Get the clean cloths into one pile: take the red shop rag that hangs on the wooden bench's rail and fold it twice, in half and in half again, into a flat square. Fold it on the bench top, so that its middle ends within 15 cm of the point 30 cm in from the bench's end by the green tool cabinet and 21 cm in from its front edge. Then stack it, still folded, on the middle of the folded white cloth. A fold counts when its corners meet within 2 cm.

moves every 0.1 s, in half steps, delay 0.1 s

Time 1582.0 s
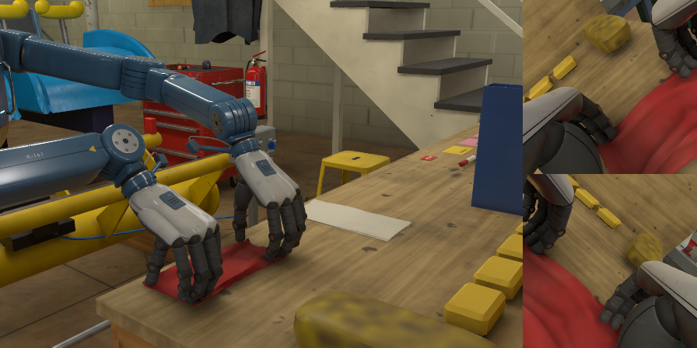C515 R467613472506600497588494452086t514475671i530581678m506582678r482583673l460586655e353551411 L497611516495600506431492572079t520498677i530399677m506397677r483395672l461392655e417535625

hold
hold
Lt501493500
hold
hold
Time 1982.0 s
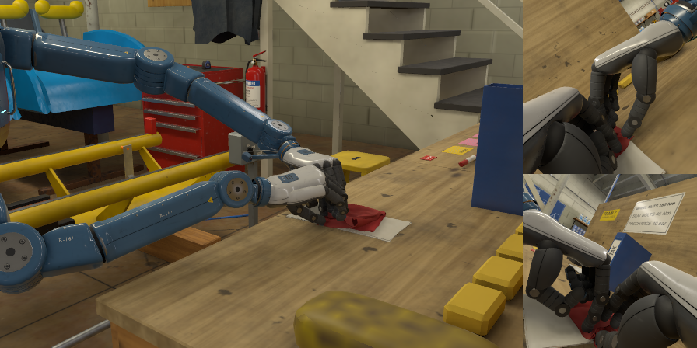C515 R537610556555575535576437515015t522548677i530584678m506584678r482585673l461589655e384601477 L537613569529586459450550570000t530437614i530427676m509438606r486443594l469445585e416534663

R496500499507520493500t500501500 L497502500495506496500
R497500498507518493500 L497502500495506496500
R497498498505514496500 L497500498
R497500500501508498500 L498500496498502499500
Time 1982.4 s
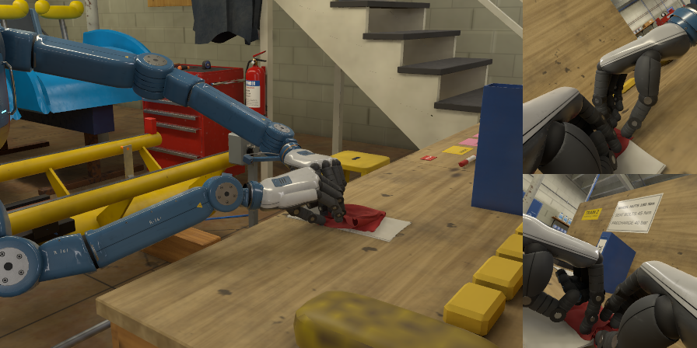C515 R536610555563571532575433501015t522548677i530584678m506584678r482585673l461589655e376611491 L537613569530584454454554570000t530437614i530427676m509438606r486443594l469445585e416538662

Rt499500500 L497500493
L499500494
L499498494
L498498496
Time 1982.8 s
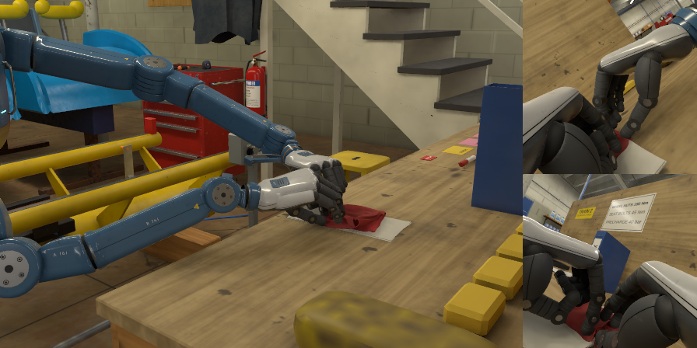C515 R536611555564570531574433498014t521549677i530584678m506584678r482585673l461589655e374613495 L538614567530583454455555571000t530437614i530427676m509438606r486443594l469445585e416539660

hold
Rt500499500 L497498500
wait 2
L497500500
hold
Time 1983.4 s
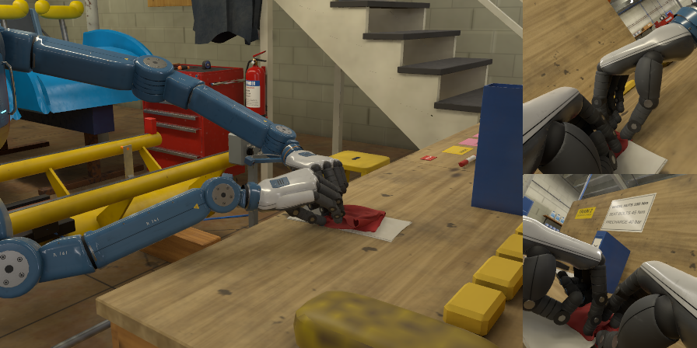C515 R536611555564570531574433498015t521549677i530584678m506584678r482585673l461589655e374613495 L538613567530584454455555571000t530437614i530427676m509438606r486443594l469445585e416539659

hold
hold
Rt501499499
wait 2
R498498499
Rt500500501
R497496500
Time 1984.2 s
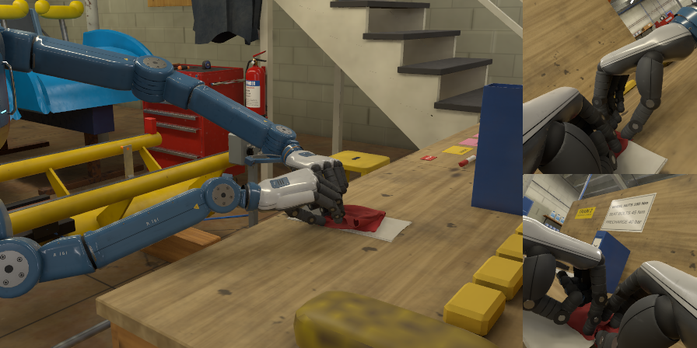C515 R536611554564570531574433498015t522548676i530584678m506584678r482585673l461589655e374613495 L538614567530583454455555570000t530437614i530427676m509438606r486443594l469445585e416539659

hold
hold
R499496502
R497494500
R498488496
